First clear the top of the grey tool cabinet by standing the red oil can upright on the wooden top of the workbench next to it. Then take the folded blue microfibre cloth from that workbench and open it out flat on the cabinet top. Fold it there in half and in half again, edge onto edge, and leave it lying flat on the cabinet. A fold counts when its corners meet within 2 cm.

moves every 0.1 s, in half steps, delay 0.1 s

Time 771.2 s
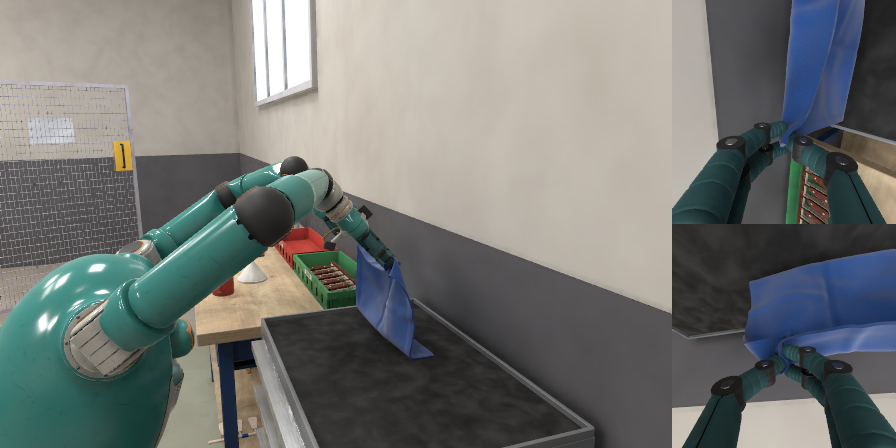C512 R523579513565576509482504598000t500493646i512507648m488507646e472535434 L507576565565575513429566477000t500506645i512496647m488499646e416553605

R434564480465508512500e493492537 L434570480479516519500
R436564480467506513500 L436570480479514519500
R437558482468508511500 L438568480479516519500
R437556482468510511500 L437566482480518517500e458522531
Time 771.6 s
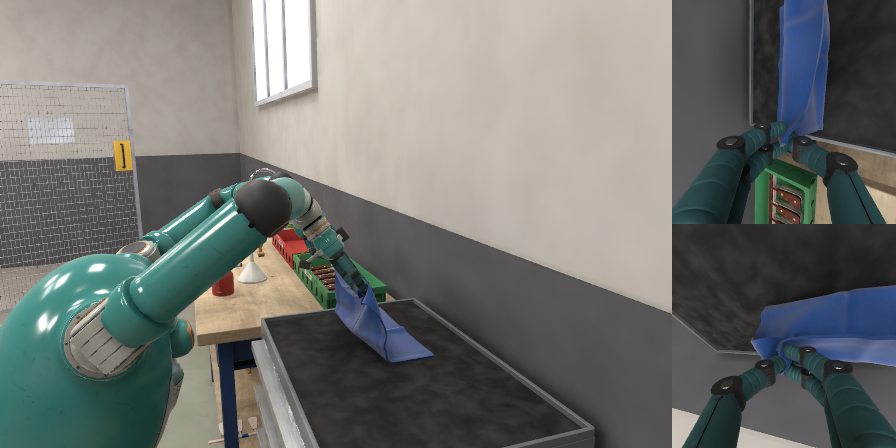C512 R509593508559580486486527595000t500493646i512507648m488507646e471535442 L493592560555583493418552477000t500506645i512496647m488499647e407560614

R440554486469514509500 L439566483482522513500
R443552485470518505500 L441566484484526510500
R445550484473518505500 L445566486483526507500
R446546487473518505500 L445560486483526507500
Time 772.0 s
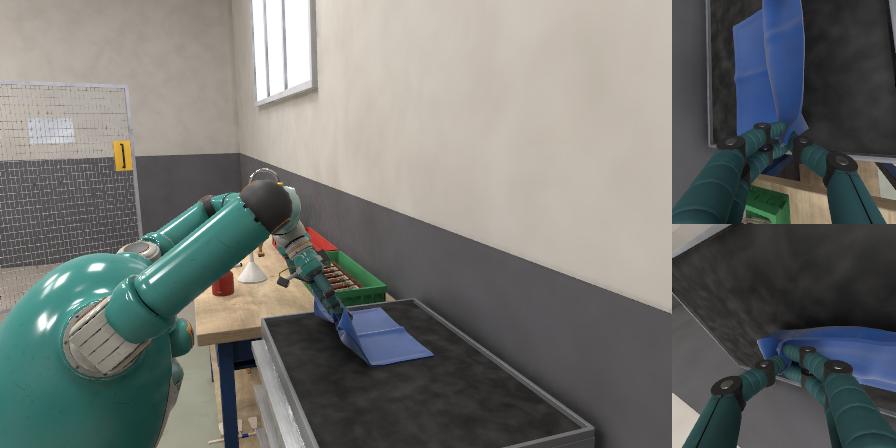C512 R496604504552577462495547588000t500493646i512507648m488507646e470537455 L479606556546585474411544486000t500506645i512496647m488499647e397566620

R446546487473518505500e490520564 L445562486483526507500
R446546487473518505500e487520563 L447562485483526507500
R446546487473518505500e479516565 L445560484483526507500
R451544487475518505500e478518563 L449556486485526508500
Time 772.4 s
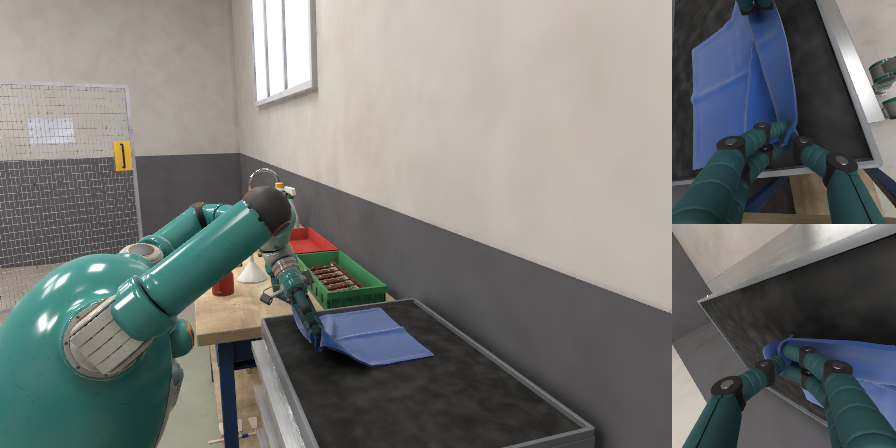C512 R485613501544569443504562578000t500493646i512507648m488507645e468540465 L468618552536583457408539497000t500506645i512496647m488499647e389570623

R470526492485512504500e486512538 L468534493491516504500
R491510496495504502500
L501500498
hold
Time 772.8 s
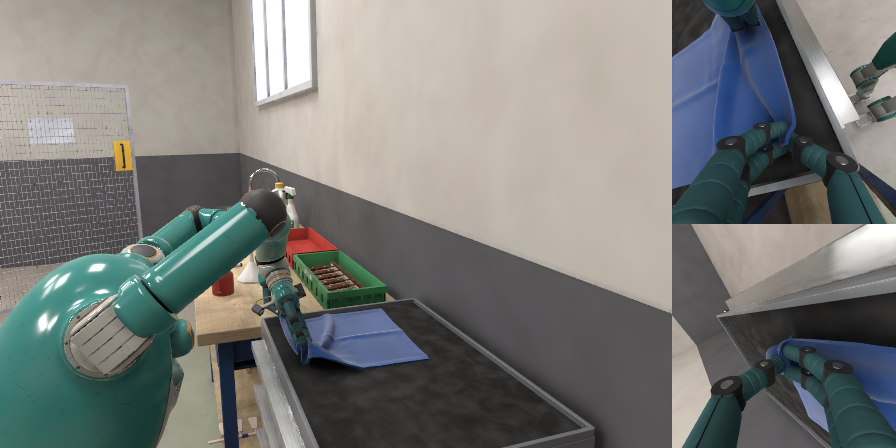C512 R480618499539564434508569572000t500493646i512507648m488506645e465542474 L462624551530581450407537503000t500506645i512496647m488499647e385573625

hold
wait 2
R500500500
R499502502 L500500500497500501500
R499512506 L499500502490494502500
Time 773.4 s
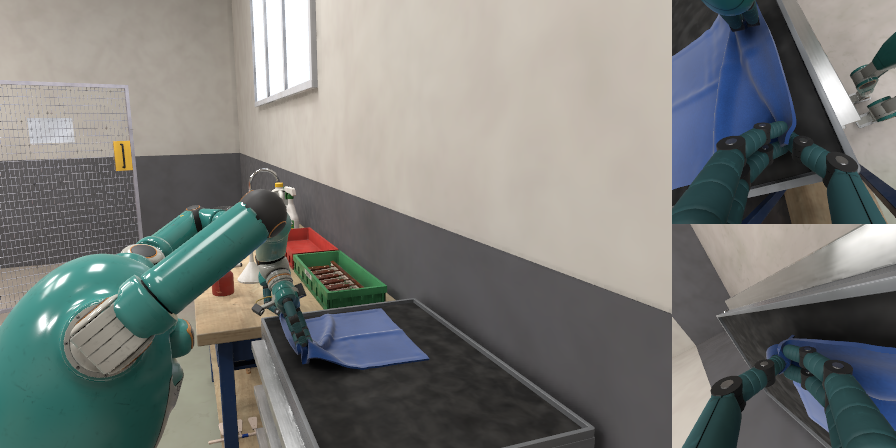C512 R480618499539564434508569572000t500493646i512507648m488506645e465543474 L462624550530581449407536503000t500506645i512496647m488499647e385573625

R497520510 L499498502481486502500
R494520517504500502500 L499498502481486502500
R491514522508500506500 L499500502486490502500
R491510527512500508500 L500500500487492503500
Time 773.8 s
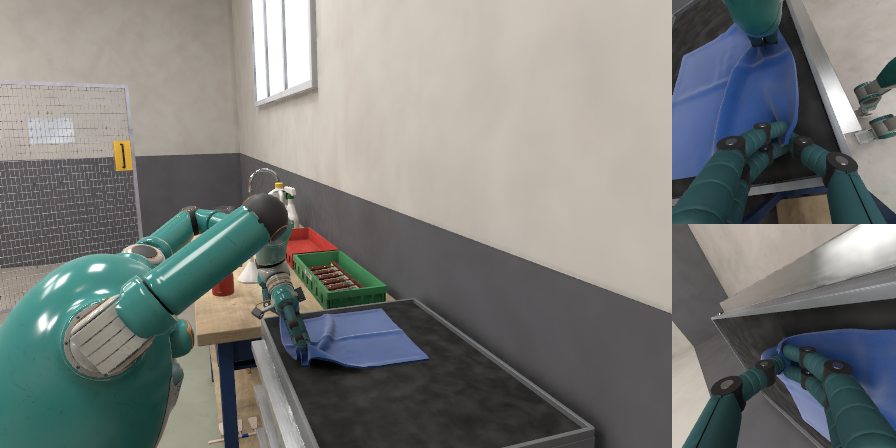C512 R479622502538566435507568573000t500493646i512507648m488506645e465545476 L462623551533575443407535491000t500506645i512496647m488499647e381573625

R492508530514500507500 L500500500488492501500
R492506530513500506500 L500500500488492501500
R491506527512500508500 L498500499490494502500
R494504517
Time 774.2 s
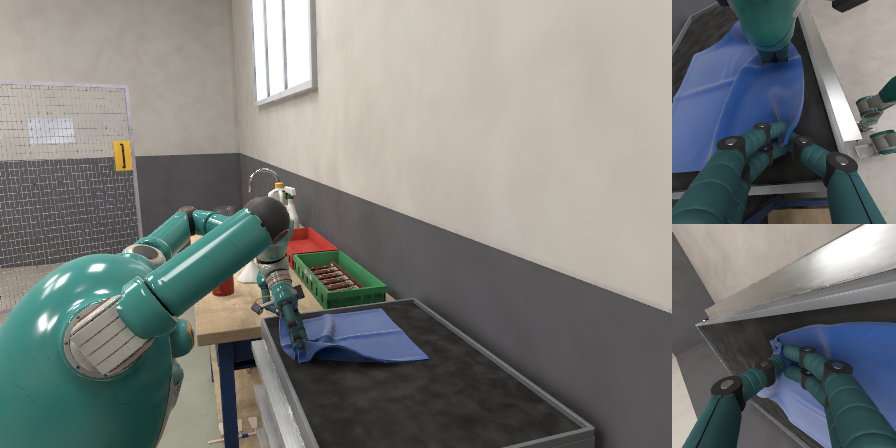C512 R476624509533575443503560580000t500493646i512507648m488507645e466547476 L463623551536570439407532481000t500506645i512496647m488499647e378574626

L500500500
hold
hold
R500500500
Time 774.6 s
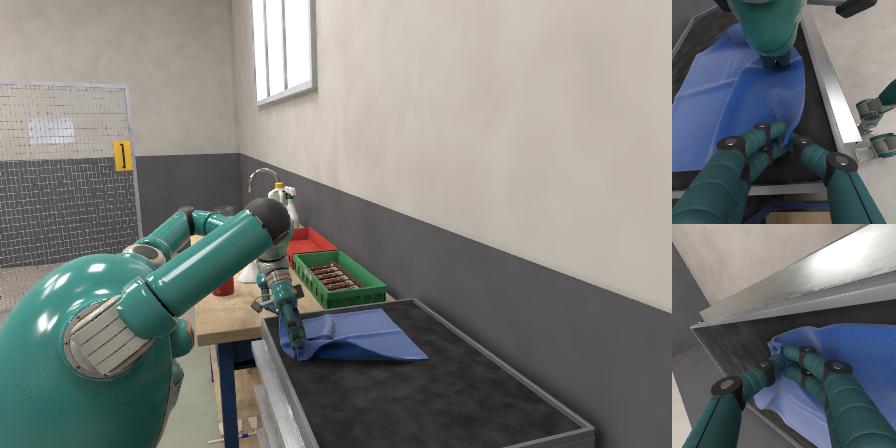C512 R476624510533575443503559580000t500493646i512507648m488507645e466547477 L462623551536570438407532481000t500506645i512496647m488499647e378574626

hold
R502500492505500503500 L500500500505500503500
R506502479514500507500 L501500498518504509500
R511502470519500512500 L502500496528506512500e542488492
R512502466521500512500e525484432 L504500497530504512500
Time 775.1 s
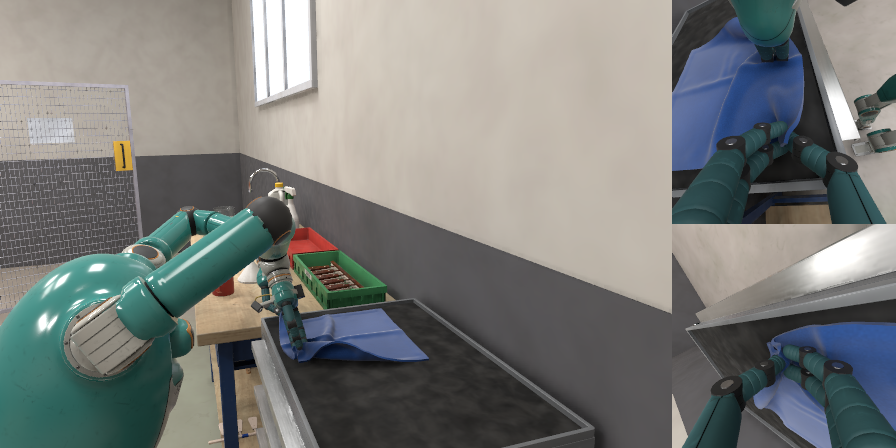C512 R477624507530580449501554584000t500493646i512507648m488507645e470545468 L462623551532576444405529486000t500506645i512496647m488499647e383573625

R511502470521500512500e520484432 L501500498530504512500
R509502473522502513500e523492427 L501500498530506512500
R508504475524502514500 L501500498530506512500
R508502475527500518500 L503500499530506512500
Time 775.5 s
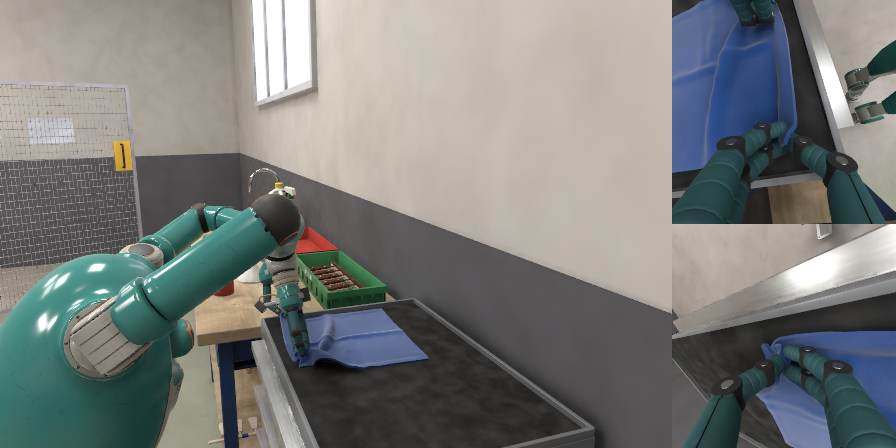C512 R479625501522590463497539592000t500493646i512507648m488507645e475543452 L462624551522589461403523496000t500506645i512496647m488499647e395570622

R507502477527500518500 L501500498529506514500
R508502479528500516500 L501500498529506514500
R505502485522500513500 L500500500522504509500
L500500500511502505500
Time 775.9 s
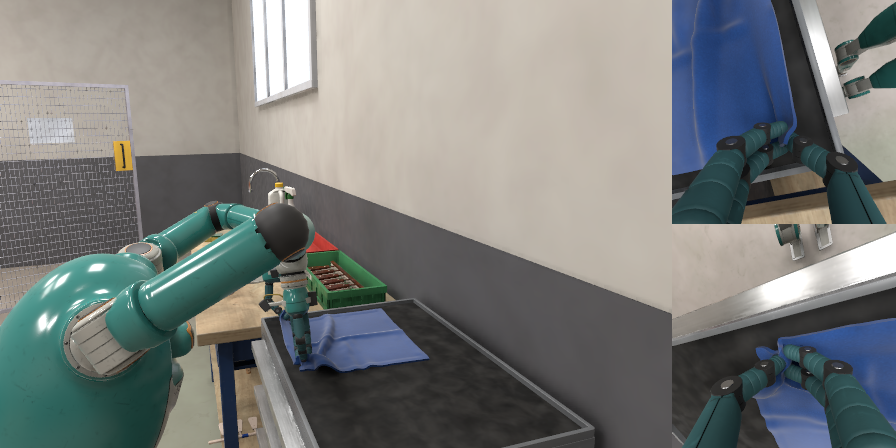C512 R480625497510598482493518598000t500493646i512507648m488507645e479546435 L462624551512597480401513504000t500506645i512496646m488499647e406568617

hold
hold
hold
hold
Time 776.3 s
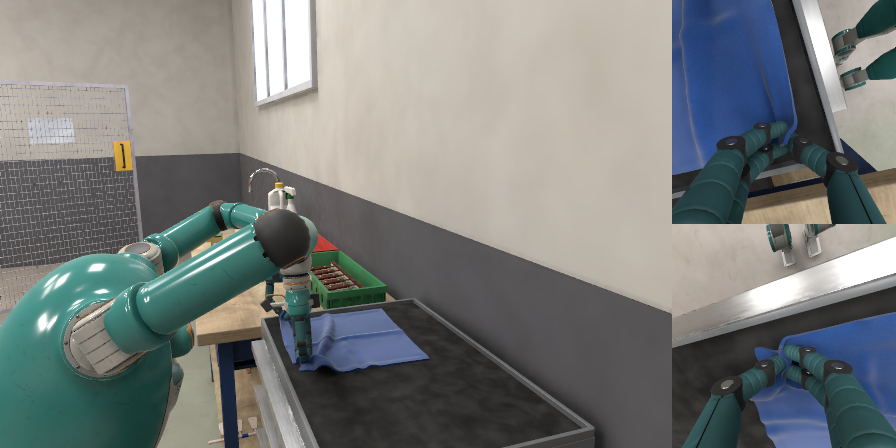C512 R480625497508598485493516598000t500493646i512507648m488507645e479546434 L462624551510598482401511505000t500506645i512496646m488499647e407568617

R502502496513498506500
R502502496525496512500t500523487i500478489m500485493
R503502495525496512500t500513492i500488493m500493496
R503502495518496509500t500491498i500508497m500511500
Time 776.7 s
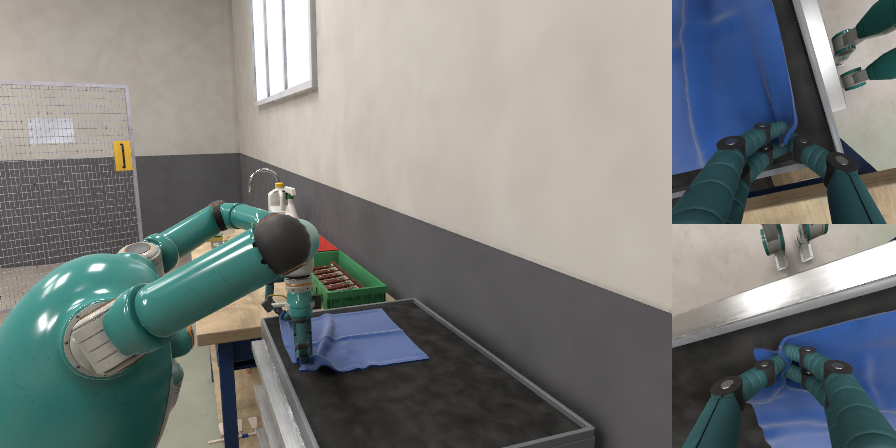C512 R480625497503600496490504599000t500493646i512507648m488507646e480549425 L462624551510598482401511505000t500506645i512496646m488499647e406568617

R501502494508498506500t500476500i500520498m500522501
R500502496t500473501i500524499m500524502e497498487
R501500494502500501500t500478501i500521500m500519501e496496494
R501500494t500490500i500510500m500508500
